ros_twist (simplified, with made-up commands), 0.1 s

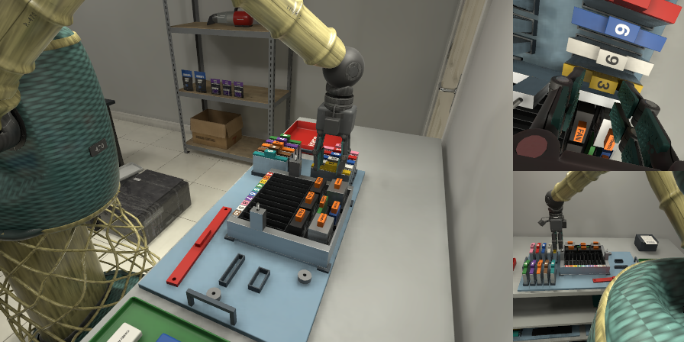R 785 109 985, -1 -3 -100, 98 -19 -1, 44. Base. Camera 784 -605 1372, -22 83 -51, 97 25 -1

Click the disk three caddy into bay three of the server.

twist: {linear: {x: 0.000, y: 0.000, z: 0.000}, angular: {x: 0.00, y: 0.00, z: 0.00}}
gripper: {position: 0.044}
cmd_vel: {linear: {x: 0.000, y: 0.000}, angular: {z: 0.00}}
